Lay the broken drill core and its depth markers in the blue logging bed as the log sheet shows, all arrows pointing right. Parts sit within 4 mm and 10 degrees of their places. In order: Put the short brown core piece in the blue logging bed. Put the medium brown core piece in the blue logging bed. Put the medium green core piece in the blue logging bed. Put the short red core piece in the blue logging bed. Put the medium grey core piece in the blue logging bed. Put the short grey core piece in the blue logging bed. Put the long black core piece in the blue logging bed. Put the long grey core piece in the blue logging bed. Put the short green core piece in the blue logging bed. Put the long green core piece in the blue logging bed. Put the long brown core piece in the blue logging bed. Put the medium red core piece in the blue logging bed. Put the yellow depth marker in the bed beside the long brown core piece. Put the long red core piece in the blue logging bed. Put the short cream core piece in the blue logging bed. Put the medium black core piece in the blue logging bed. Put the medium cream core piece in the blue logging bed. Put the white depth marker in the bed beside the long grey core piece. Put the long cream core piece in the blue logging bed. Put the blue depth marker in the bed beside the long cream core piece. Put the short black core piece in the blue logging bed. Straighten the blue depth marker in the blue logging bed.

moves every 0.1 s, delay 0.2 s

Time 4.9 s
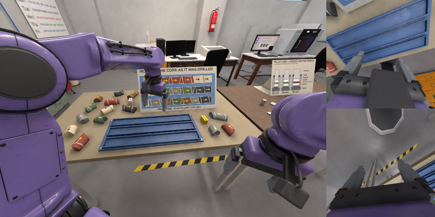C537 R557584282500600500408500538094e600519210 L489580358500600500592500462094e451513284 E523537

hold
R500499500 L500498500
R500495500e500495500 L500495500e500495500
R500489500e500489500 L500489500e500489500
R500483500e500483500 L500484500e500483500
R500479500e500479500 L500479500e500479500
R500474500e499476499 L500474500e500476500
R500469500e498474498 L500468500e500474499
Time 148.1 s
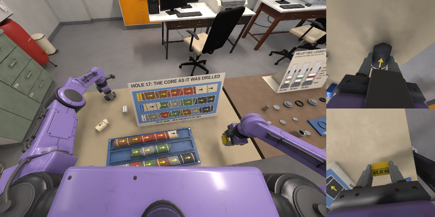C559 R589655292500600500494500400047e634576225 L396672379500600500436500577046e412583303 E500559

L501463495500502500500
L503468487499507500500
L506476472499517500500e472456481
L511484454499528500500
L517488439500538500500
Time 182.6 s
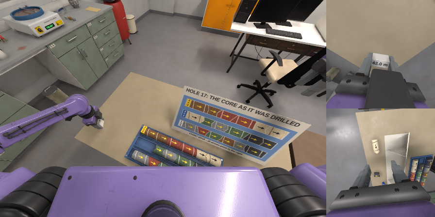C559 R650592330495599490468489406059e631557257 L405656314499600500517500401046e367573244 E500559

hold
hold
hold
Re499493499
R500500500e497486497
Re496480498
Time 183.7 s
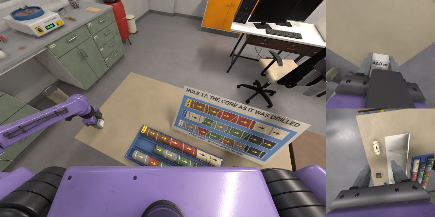C559 R652592330496599490466489407059e629550257 L405656314499600500516500401046e367573245 E500559

Re485470504
Re482470506
Re479471509
Re481476509
hold
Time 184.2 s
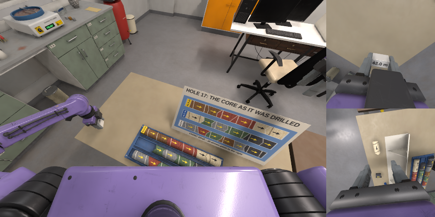C559 R652592330496599490466489407059e623537258 L405656314499600500517500401046e367573245 E500559

hold
hold
hold
R501500500
R501501501500501499500
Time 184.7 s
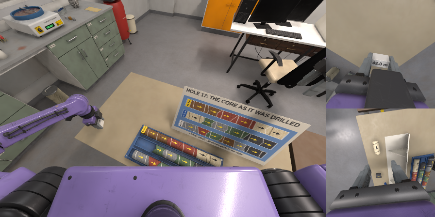C559 R652592330496599490466489407059e619531260 L405656314499600500516500401046e367573245 E500559

R501506501
R501515501500502500500
R501531500
R501545500
R500556500
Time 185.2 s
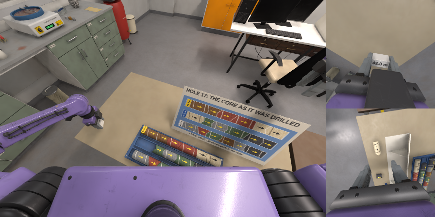C559 R653594331497599490465490407059e619532260 L405656314500600500517500401046e367573245 E500559

R500559500
R500560500
R500559500
R500560500e509525508
R500560500
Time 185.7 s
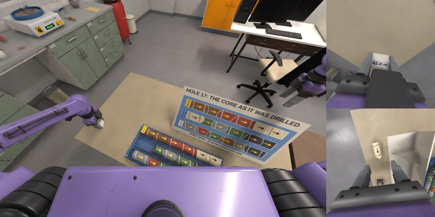C559 R653617330496599490464489407059e622539262 L405656314499600500517500401046e367573245 E500559

R500561500
R500559500
R500553501
R501545501
R500533500
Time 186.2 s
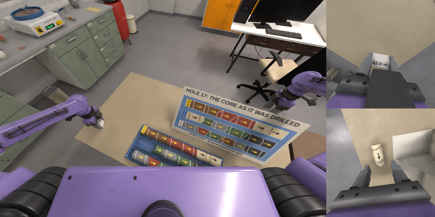C559 R652644330496599489464489407059e625550268 L405656314499600500517500401046e367573245 E500559

R500521500
R500510500
hold
hold
hold
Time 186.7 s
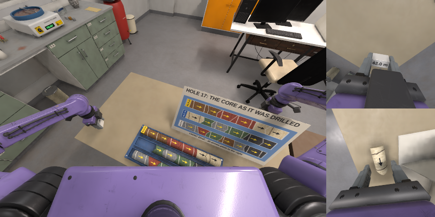C559 R653659330496599490464489407059e624557273 L405656314499600500517500401046e367573245 E500559

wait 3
R500510500500499500514
R499520500
R499528499500498500500
R500527500
R500523500
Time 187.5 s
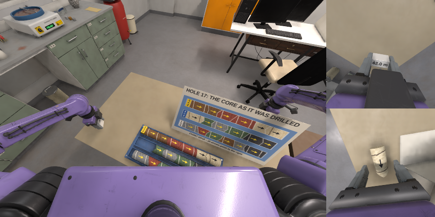C559 R653662331496599490465489407073e624559274 L405656314499600500517500401046e367573245 E500559

R500517500
R500509500
R500504500
hold
hold
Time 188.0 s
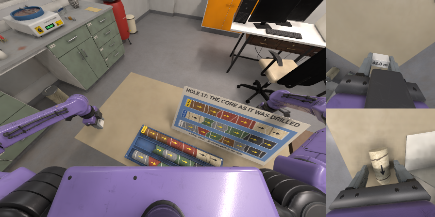C559 R653671330496599490466489407073e623565278 L405656314499600500517500401046e367573245 E500559

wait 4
R500500500500500500462
hold
hold
hold
Re503501496
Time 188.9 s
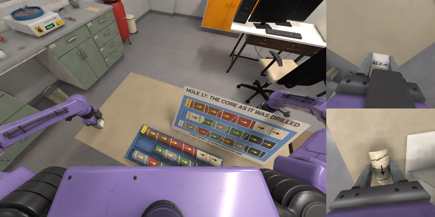C559 R653671330496599490466489407046e623565278 L405656314499600500517500401046e367573245 E500559

Re505505491
Re508508487
R500500500500500500500e509512486
Re509513485
Re510516484
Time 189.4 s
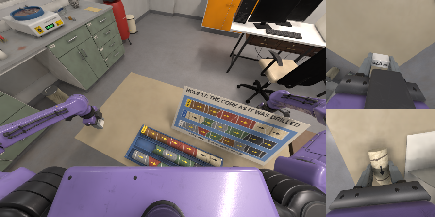C559 R652671330496599490466490407046e624566276 L405656314499600500517500401046e367573245 E500559

Re507512487
R500500499e506511489
R500493499e505505489 Le500499500
R500483499
R500461500
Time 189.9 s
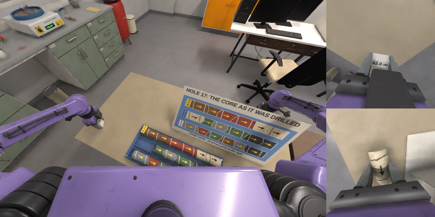C559 R652671331497599490466490407046e628571270 L405656314499600500517500401046e367573244 E500559

R499439501
R499422500
R498416499500500500500
R499415499
R499415500
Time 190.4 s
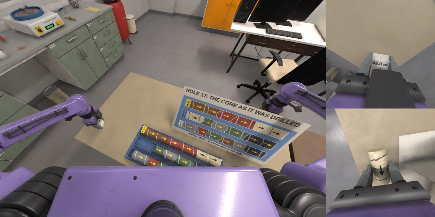C559 R652653330497600491466490407045e631568260 L405656313499600499516500401046e367573244 E500559

R499416500
R498415500
R489418497499493500500
R476423494499484500500e498487499
R456443489499474500500
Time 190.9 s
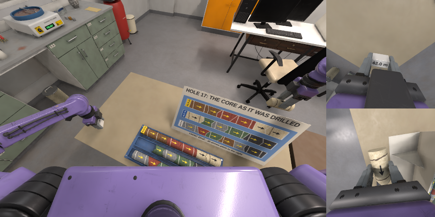C559 R652616330497600491465490407045e633564254 L405656314499600500517500401046e367573244 E500559

R438466485500467500500
R425487482499464500500
R420497480499463500500
R418502480499463501500
R418504480499463501500
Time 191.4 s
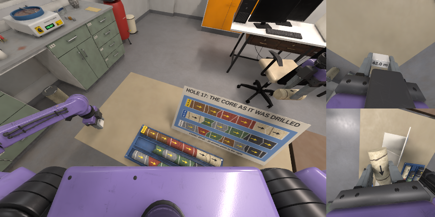C559 R633594325501600491502491400045e634563250 L405656314499600500517500401046e367573245 E500559

R418504480499463501500
R418504479499463501500
R418506479499463501500
R418509479499463501500e491473522
R419514480499462501500
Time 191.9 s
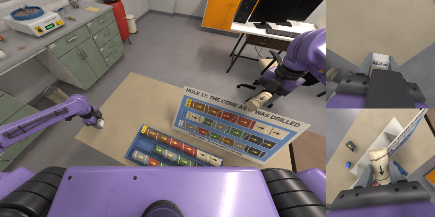C559 R597596316507599492555490417045e634563250 L405656314499600500517500401046e367573245 E500559

R420519481499462501500
R422525481499463501500
R423530481500463501500
R425535481500463501500
R427539482500462501500
